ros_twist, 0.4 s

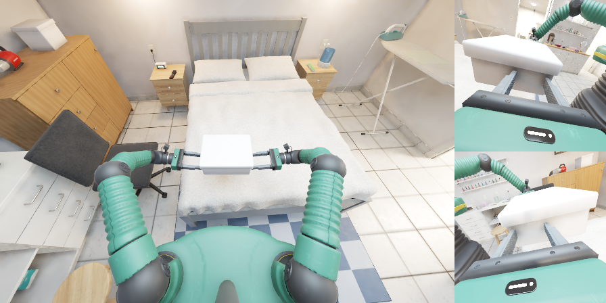R 543 -139 892, 0 98 -18, 100 0 0, 69. L 542 145 892, 0 -98 -18, -100 0 0, 68. Base. Head 0 54. Camera 108 0 1596, 58 0 -82, 0 -100 0

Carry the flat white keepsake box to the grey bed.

right_twist: {linear: {x: -0.001, y: -0.001, z: 0.000}, angular: {x: 0.00, y: 0.00, z: 0.00}}
right_gripper: {position: 0.069}
left_twist: {linear: {x: 0.000, y: -0.001, z: 0.000}, angular: {x: 0.00, y: 0.00, z: 0.00}}
left_gripper: {position: 0.068}
cmd_vel: {linear: {x: 0.019, y: -0.007}, angular: {z: 0.075}}
head: {pan: 0.00, tilt: 0.00}
